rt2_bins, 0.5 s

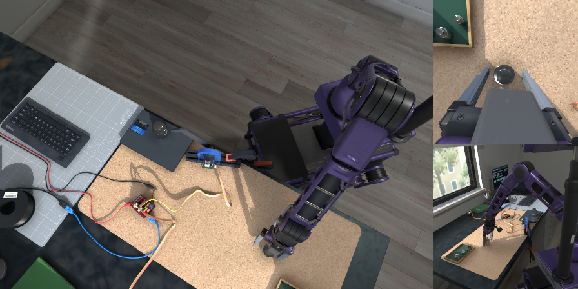R 436 381 23, 19 17 -97, 67 -75 0, 74. Camera 603 351 1020, -10 -34 -93, -96 27 0

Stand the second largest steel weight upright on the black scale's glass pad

0 128 128 128 128 128 128 250
